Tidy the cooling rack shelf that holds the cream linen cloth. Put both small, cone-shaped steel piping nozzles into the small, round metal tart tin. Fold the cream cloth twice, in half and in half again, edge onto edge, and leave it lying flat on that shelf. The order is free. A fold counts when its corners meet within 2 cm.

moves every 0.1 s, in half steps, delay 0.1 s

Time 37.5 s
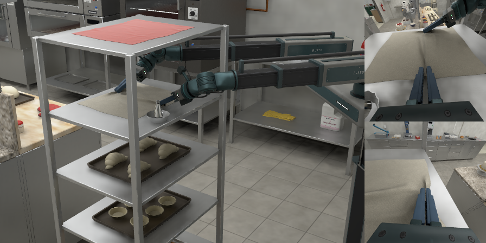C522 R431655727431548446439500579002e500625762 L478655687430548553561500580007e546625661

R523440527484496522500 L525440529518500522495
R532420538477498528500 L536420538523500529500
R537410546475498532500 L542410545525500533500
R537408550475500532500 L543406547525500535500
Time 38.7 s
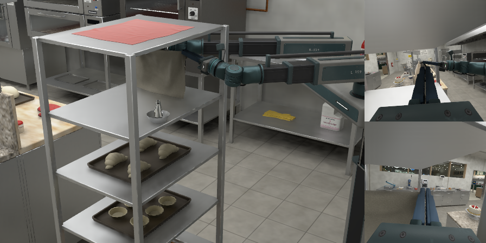C522 R453610757424476439437501578002e525625792 L503608717428473564566500575002e573625682

R523462529491500513500 L527462527511504513500
R516472520493500509500 L520474518507504509500
R509484509 L511484509
hold
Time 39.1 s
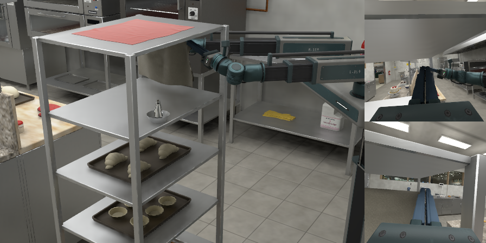C522 R456605761426468440437500577002e527625795 L507603722431465564568500573002e575625685

hold
L504496498500500500500
R504494500
hold
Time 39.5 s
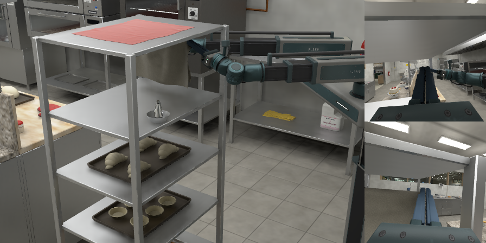C522 R456605761427468440437500577002e527625795 L507603722431465564568500573002e575625685

hold
hold
hold
hold
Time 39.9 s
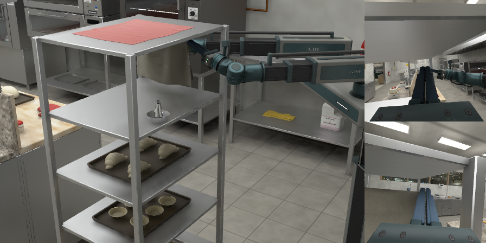C522 R456605761427468440437500577002e527625795 L507603722431465564568500573002e575625685

hold
hold
hold
hold
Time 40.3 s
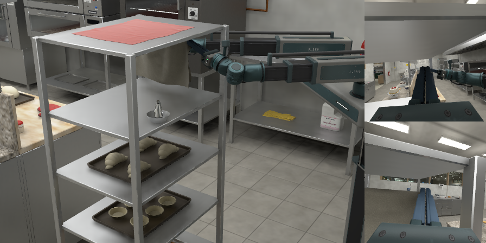C522 R456605761427468440437500577002e527625795 L507603722431465564568500573002e575625685

hold
hold
hold
hold
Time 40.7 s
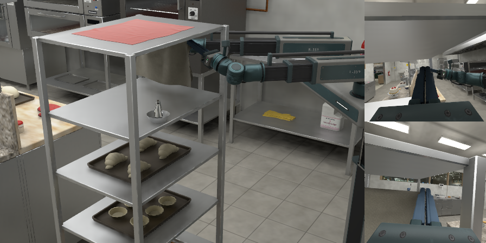C522 R456605761427468440437500577002e527625795 L507603722431465564568500573002e575625685

hold
hold
hold
hold
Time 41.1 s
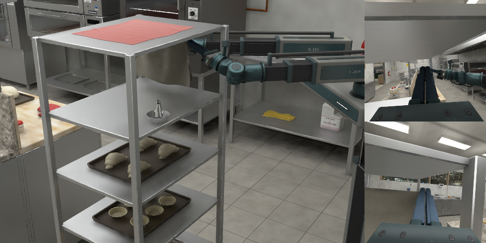C522 R456605761427468440437500577002e527625795 L507603722431465564568500573002e575625685

hold
hold
R492506485504500496500 L494508485496498496500
R479520470507500493500 L481522470491498491500
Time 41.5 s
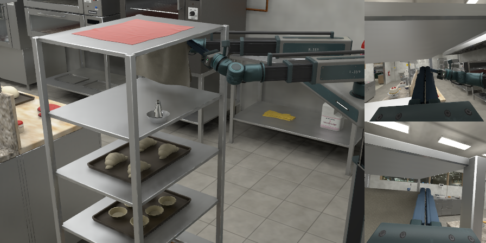C522 R456606760426469440437500577002e527625795 L506604721431466564568500574002e575625685

R469538452512500485500 L469540454486496484500
R462554442516500480500 L461558448480494480500
R460566440521502476500 L459570445476494475500
R460574443523502472500 L461576446477494471500
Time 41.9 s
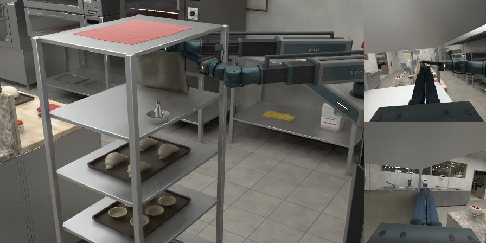C522 R447617749423487437437500578002e521625786 L498616710425485565565500576002e570625676

R462576444523500470500 L461578448477492471500
R463578446523500470500 L461580448475492471500
R463576446523500472500 L461580448475494471500
R462572444523500472500 L461576446477494471500
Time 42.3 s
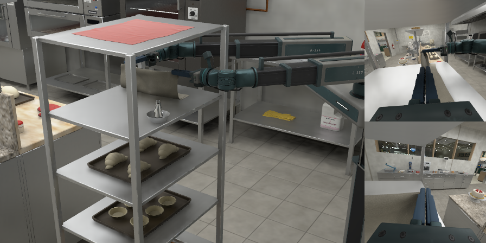C522 R437636735423517438437500578002e512625776 L488635697422516560561500579002e563625668

R460572442523500472500 L459572445479496472500
R462568444523500474500 L461570448479496472500
R467562454521500476500 L466562456481496474500
R476554463518500478500 L475552465484498478500
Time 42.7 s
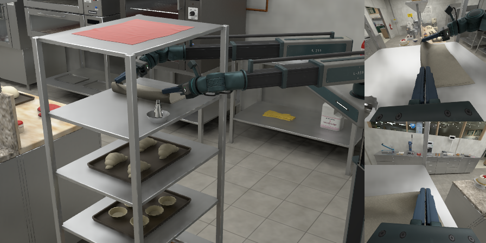C522 R429648725428537442437500578002e500625763 L480648687425536555559500581002e552625661

R486542478514500481500 L484536478488498485500
R495528487509500487524 L493524489491498489514
R500514496507500493500 L500512496495500493500
hold
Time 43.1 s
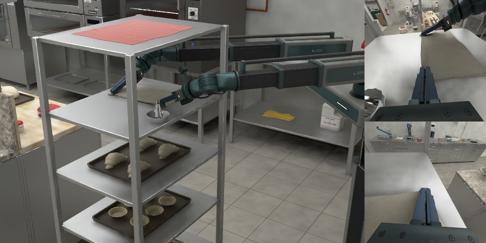C522 R427656721432549445437500578002e495625758 L478654684429547552559500581002e547625660

L502496500
hold
hold
hold
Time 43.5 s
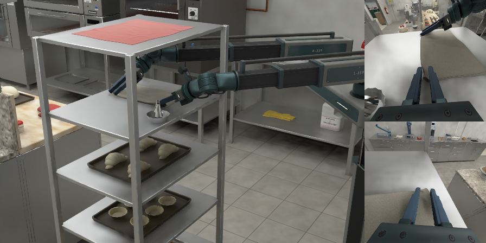C522 R427656722432549445437500578026e495625758 L478654684429547552559500581016e547625659

R498496504
R495496508
R493496509
R495494512498500500500 L504494500500500502500
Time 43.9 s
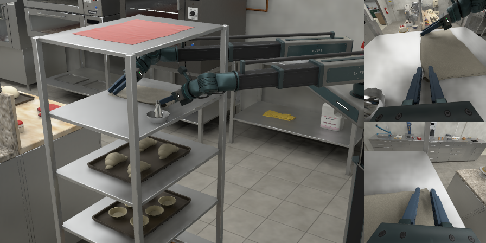C522 R426656723432549445437500578026e494625759 L478654684429547552559500581016e547625659

R501480510493500507500 L506480499505500507500
R511462509488500515500 L509466495509500513500
R535448514486498519500 L508462497511500513500
R558444524484496520504 L506466505509500511503
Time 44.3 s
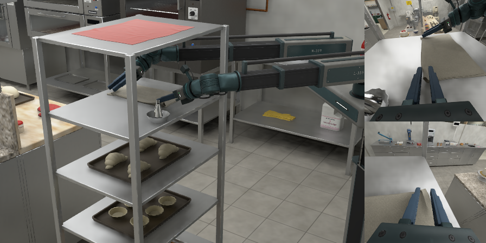C522 R428650725429540442437500577026e498625763 L479650683426539554559500581016e550625658

R577452536486494517500 L496476516505500509500
R588464539491490511507 L489484525
R595474538493486507500 L485490531502500502500
R597480538495486506503 L483492530502500502505
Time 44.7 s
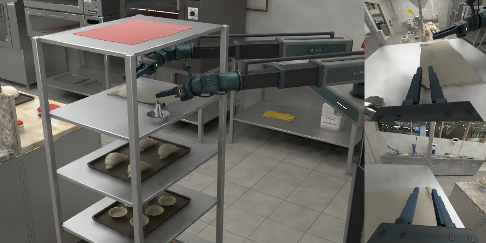C522 R446643733430528434431500573033e515625774 L476647688424535555559500581019e548625661

R599484536496486504500 L481492532
R599486536498486504503 L480494536
R595490534498486502500 L480494536
R589492533498486500500 L480494534
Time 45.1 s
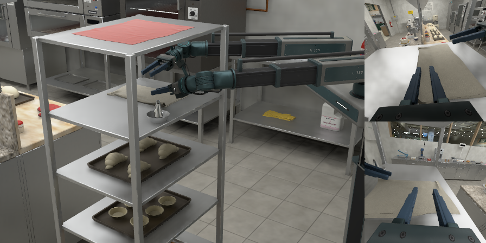C522 R467641741436525427425500566039e532625785 L471646695424534555559500581021e544625667

R575494528500488500500 L481496528
R562496523500490500503 L486496523500500500503
R547496515500492500500 L490496517
R533496511500494500500 L493496511
